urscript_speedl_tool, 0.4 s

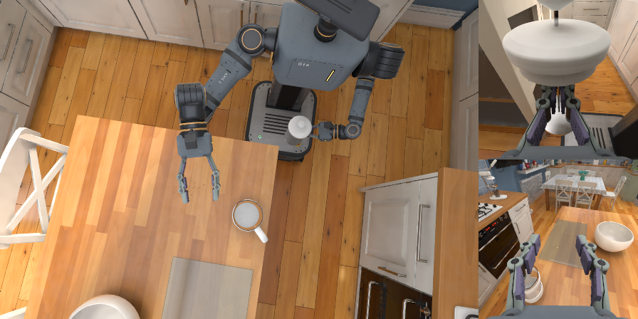R -91 726 45, 9 26 -96, -100 0 -9, 58. L 260 1298 357, -96 26 7, 7 0 100, 4. Camera 2062, 0 98 18, 100 0 0

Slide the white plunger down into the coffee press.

speedl(in_tool([0.000, 0.000, 0.000, 0.00, 0.00, 0.00]), a=5) # right
rq_move(115) # right
speedl(in_tool([0.077, 0.001, -0.022, 0.00, 0.00, 0.00]), a=5) # left
rq_move(255) # left
